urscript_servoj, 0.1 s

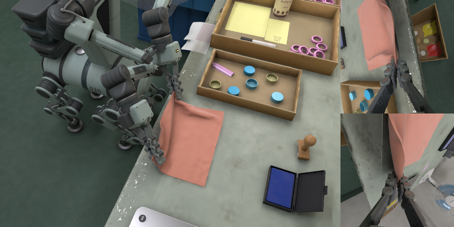R joints 65 -12 54 116 142 94 -157, 561 -536 787, 63 -42 -65, 72 0 70, 3. L joints 114 -10 -99 81 -93 58 2, 533 -300 785, 44 -40 -81, -88 -2 -47, 2. Torso joints 124. Camera 724 -878 1500, -21 56 -80, 94 35 0
servoj([1.1329, -0.2157, 0.9403, 2.0279, 2.4848, 1.6328, -2.7343]) # right
rq_move(249) # right
servoj([1.9971, -0.1765, -1.7206, 1.4059, -1.6289, 1.0177, 0.0424]) # left
rq_move(251) # left
set_torso([0.124])

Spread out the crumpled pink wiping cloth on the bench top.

servoj([1.1166, -0.2212, 0.9558, 2.0554, 2.5217, 1.6311, -2.7374]) # right
rq_move(245) # right
servoj([2.0088, -0.1922, -1.7364, 1.4225, -1.6529, 1.0226, 0.0678]) # left
rq_move(255) # left
set_torso([0.125])
